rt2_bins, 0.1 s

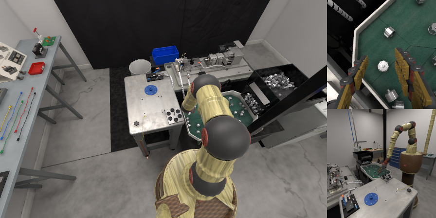R 562 -262 25, 35 -41 -84, -76 -65 0, 52. Base. Camera 44 167 1036, 50 -17 -85, -32 -95 0

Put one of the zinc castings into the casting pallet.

0 127 128 126 128 128 128 177 128 128 128
